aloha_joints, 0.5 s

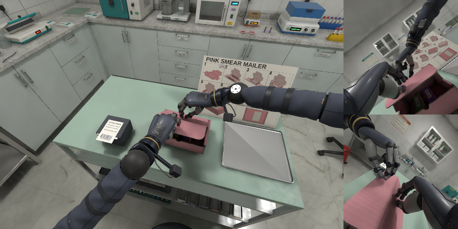R joints 83 43 -104 92 -40 26 113, 549 -54 1030, 9 36 -93, 22 90 38, 4, tips 15 37 124, 24 56 125, 6 56 125, -10 40 66, -21 39 60. L joints 6 17 -42 128 -16 -48 31, 474 -11 1052, 59 -30 -75, -67 33 -66, 4, tips 15 -38 124, 24 -57 125, 7 -57 125, -10 -40 66, -22 -39 60. Torso joints 807. Base. Head 0 49. Camera 128 0 1516, 66 0 -75, 0 -100 0
[0.109, 0.305, -0.737, 2.239, -0.272, -0.837, 0.541, 0.04, 0.015, -0.038, 0.124, 0.024, -0.057, 0.125, 0.007, -0.057, 0.125, -0.010, -0.040, 0.066, -0.022, -0.039, 0.060, 1.445, 0.755, -1.810, 1.611, -0.695, 0.459, 1.966, 0.04, 0.015, 0.037, 0.124, 0.024, 0.056, 0.125, 0.006, 0.056, 0.125, -0.010, 0.040, 0.066, -0.021, 0.039, 0.060, 0.807, 0.000, 0.000, 0.000, 0.002, 0.854]

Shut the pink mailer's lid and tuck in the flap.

[0.100, 0.305, -0.731, 2.198, -0.282, -0.791, 0.551, 0.05, 0.015, -0.038, 0.124, 0.024, -0.057, 0.125, 0.007, -0.057, 0.125, -0.010, -0.040, 0.066, -0.021, -0.039, 0.060, 1.478, 0.693, -1.811, 1.466, -0.683, 0.546, 1.977, 0.04, 0.015, 0.037, 0.124, 0.024, 0.057, 0.125, 0.006, 0.056, 0.125, -0.010, 0.040, 0.066, -0.021, 0.039, 0.060, 0.807, 0.000, 0.000, 0.000, 0.003, 0.852]
